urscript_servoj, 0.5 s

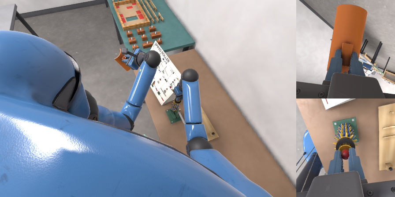R joints -33 25 83 0 -107 -17, 499 56 1028, 1 1 -100, 76 -65 0, 15. L joints 2 8 121 -57 -103 -106, 468 407 1201, 14 82 -56, -95 -5 -32, 17. Torso joints 841. Base. Camera 81 32 1747, 39 23 -89, 51 -86 0
servoj([-0.5725, 0.4292, 1.4464, 0.0015, -1.8665, -0.2930]) # right
rq_move(215) # right
servoj([0.0263, 0.1483, 2.1102, -0.9927, -1.8031, -1.8583]) # left
rq_move(208) # left
set_torso([0.841])
set_base([0.000, 0.000, 0.0000])

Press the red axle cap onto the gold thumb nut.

servoj([-0.5705, 0.4291, 1.4126, 0.0018, -1.8427, -0.2945]) # right
rq_move(233) # right
servoj([0.0274, 0.1546, 2.1029, -0.9925, -1.8029, -1.8596]) # left
rq_move(229) # left
set_torso([0.840])
